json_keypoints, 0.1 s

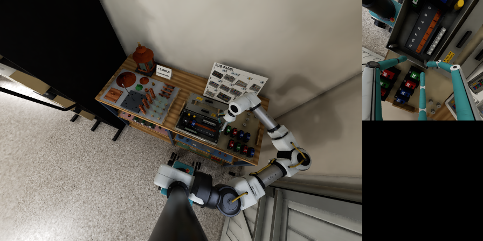R 491 -160 135, 1 0 -100, 100 -4 1, 52, tips 0 -56 200, 18 10 200, -18 10 200. Base. Camera 89 13 990, 35 14 -93, 36 -93 0
{"arm": {"points": [490.2, -159.6, 255.4, 455.4, -158.8, 135.1, 527.3, -161.5, 135.7], "thumb": [0.0, -56.3, 199.6], "index": [17.8, 9.9, 200.0], "middle": [-17.6, 10.5, 199.9]}, "base": [0.0, 0.0, 0.000]}

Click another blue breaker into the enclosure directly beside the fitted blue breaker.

{"arm": {"points": [500.3, -231.9, 255.1, 465.6, -231.7, 134.8, 537.1, -234.5, 135.4], "thumb": [0.0, -56.4, 199.6], "index": [17.5, 9.7, 199.9], "middle": [-17.9, 10.8, 199.8]}, "base": [0.0, 0.1, 0.000]}
